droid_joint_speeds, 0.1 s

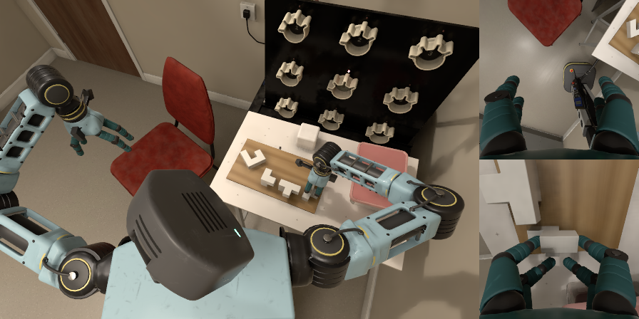R joints 69 76 -97 113 -106 67 -107, 385 -333 58, 0 1 -100, 85 -52 0, 47, tips 19 -31 130, 19 32 131, -19 14 128, -19 -14 127. L joints 110 66 -78 109 109 -115 138, 399 290 411, 0 0 -100, 0 -100 0, 112, tips 19 66 131, 19 -66 131, -19 -66 131, -19 66 131. Torso joints 712. Base. Camera -26 -112 1020, 49 5 -87, -4 -100 -8

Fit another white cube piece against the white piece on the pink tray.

[0.06, 0.05, 0.05, 0.08, 0.05, 0.10, 0.00, 0.71, 0.000, -0.015, 0.002, 0.000, 0.026, 0.005, 0.000, 0.023, 0.004, 0.000, -0.023, 0.004, 0.00, 0.00, 0.00, 0.00, 0.00, 0.00, 0.00, 0.00, 0.000, 0.000, 0.000, 0.000, 0.000, 0.000, 0.000, 0.000, 0.000, 0.000, 0.000, 0.000, 0.000, 0.000, 0.000, 0.00]
